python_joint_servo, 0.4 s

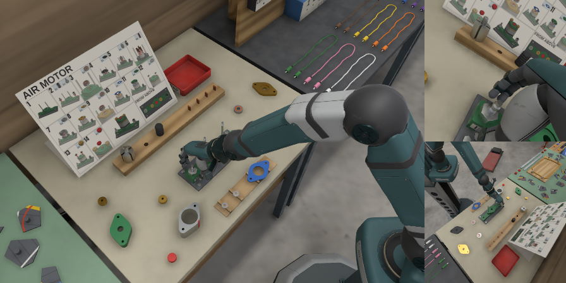R joints 34 33 111 -4 18, 553 -307 48, 16 12 -98, 66 -75 2, 50, tips 14 15 124, 22 78 126, 5 83 125. Torso joints 630. Base. Camera 514 238 964, -2 -58 -82, -100 3 0
arm.servo_j([0.600, 0.584, 1.944, -0.075, 0.310])
arm.gripper.move(0.050)
arm.move_thumb(0.014, 0.015, 0.124)
arm.move_index(0.022, 0.078, 0.126)
arm.move_middle(0.005, 0.083, 0.125)
torso.move(0.630)
base.move(0.000, 0.000, 0.000)

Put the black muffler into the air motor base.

arm.servo_j([0.607, 0.537, 1.899, 0.016, 0.286])
arm.gripper.move(0.046)
arm.move_thumb(0.014, 0.016, 0.124)
arm.move_middle(0.004, 0.078, 0.126)
